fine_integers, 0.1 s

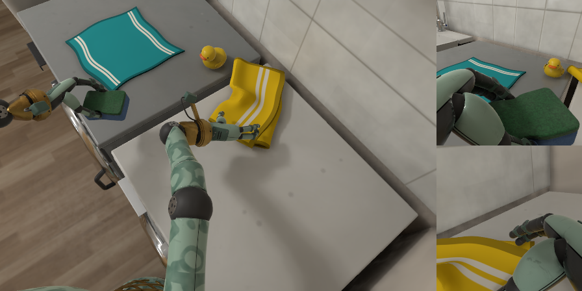R 592 -231 57, 77 -30 -57, -31 -95 8, 81, tips 13 -11 103, 18 90 104, 3 89 105. L 537 100 131, 14 -73 -67, -99 -16 -4, 49, tips 13 -6 104, 18 -68 106, 4 -69 105. Camera 191 -200 710, 44 2 -90, 15 -99 6
59184,-23069,5741,25801,-3565,13299,8060,1266,-1073,10278,1809,8951,10376,328,8942,10521,53697,10036,13052,18756,-16292,8732,4940,1251,-647,10439,1773,-6791,10556,357,-6904,10542

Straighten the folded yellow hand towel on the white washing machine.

59163,-23140,5717,25800,-3543,13298,8060,1250,-1073,10275,1768,8992,10374,333,8939,10519,53706,10053,13042,18763,-16299,8729,3478,1330,-1080,10440,1767,-6607,10551,397,-6651,10463
